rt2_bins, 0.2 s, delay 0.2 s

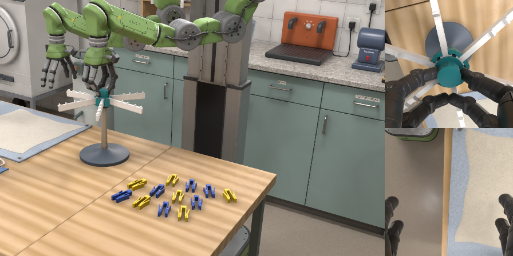R 346 -473 164, 0 0 -100, 100 7 0, 126, tips 18 -74 147, 18 74 147, -18 74 147, -18 -74 147. L 524 -134 234, -1 0 -100, 97 -23 -1, 23, tips 18 20 146, 18 -19 145, -18 -6 142, -18 7 142. Base. Camera 1740 828 741, -83 -42 -38, -47 88 5

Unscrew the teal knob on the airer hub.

0 128 128 128 128 128 128 0 128 128 128 128 128 128 128 128 128 128 128 128 133 131 128 128 129 217 239 128 128 128 128 128 128 128 128 129 128 128 128 128 128 128
